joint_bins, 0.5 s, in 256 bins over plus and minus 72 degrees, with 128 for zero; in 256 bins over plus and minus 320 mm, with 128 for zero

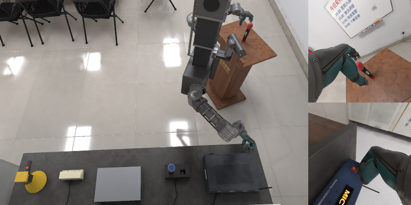R joints 98 37 -142 107 -159 84 -123, 545 -359 74, 17 -90 -40, 95 26 -17, 0, tips 21 44 80, 17 48 124, 6 44 74, -10 40 66. L joints 75 144 -57 121 94 -59 25, 241 661 437, 15 13 -98, -76 -61 -20, 80, tips 15 1 124, 21 -94 126, 4 -94 125, -12 -95 122. Torso joints 359. Base. Camera 119 -1042 1716, -23 45 -87, 93 37 -6

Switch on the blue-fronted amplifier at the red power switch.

126 122 132 132 132 137 130 0 128 128 128 128 128 128 128 128 128 128 128 128 128 128 128 128 128 128 128 214 128 128 128 128 128 128 128 128 128 128 128 128 128 128 128 128
